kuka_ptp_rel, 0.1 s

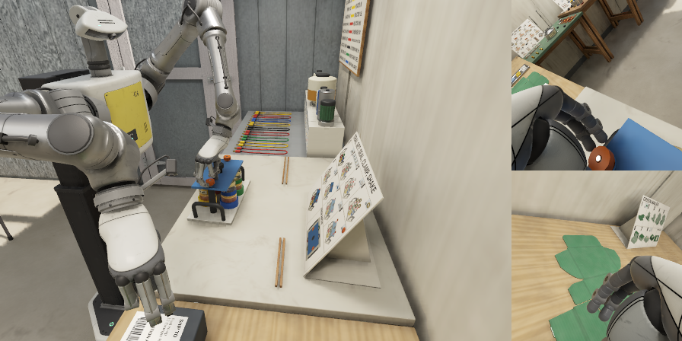R joints 117 112 -121 106 -112 70 -105, 486 -600 220, 0 0 -100, 57 -82 0, 40, tips 14 23 134, 26 79 135, 7 78 135, -11 44 71. L joints 135 17 -130 106 -138 -27 -118, 413 -95 141, 1 -1 -100, 40 91 0, 36, tips 14 -24 134, 27 -77 135, 8 -77 135, -11 -44 66. Torso joints 702. Base. Camera 686 -865 583, -13 88 -46, 99 14 -2

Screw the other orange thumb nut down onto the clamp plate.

R: GRIP(40.1)
L: PTP_REL {A1 -2.29, A2 2.98, A3 3.12, A4 2.66, A5 5.67, A6 9.49, A7 0.00}
L: GRIP(34.8)
L: SET_thumb({thumb_x 0.0, thumb_y -1.0, thumb_z 0.9})
L: SET_middle({middle_x -0.2, middle_y 1.1, middle_z 0.0})
